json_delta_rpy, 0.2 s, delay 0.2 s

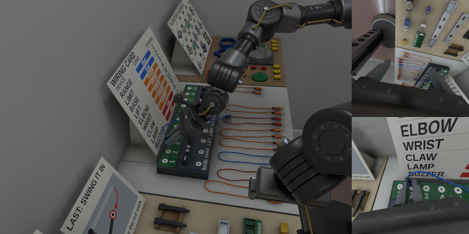R 696 109 91, 70 19 -69, 27 -96 0, 12. L 380 393 244, 0 -42 -91, 100 0 0, 100. Base. Camera 469 762 739, 23 -75 -63, -97 -23 -8

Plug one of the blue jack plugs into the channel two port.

{"right": {"position": {"x": 0.4, "y": 0.3, "z": -6.7}, "grip": 0.00}}
